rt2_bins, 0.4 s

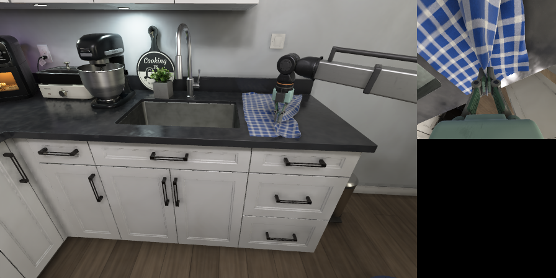R 458 601 972, 3 -2 -100, -50 -87 0, 2. Base. Camera -342 863 1314, 87 5 -50, 6 -100 1

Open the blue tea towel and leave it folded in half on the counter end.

0 118 111 157 128 128 142 244 128 128 128
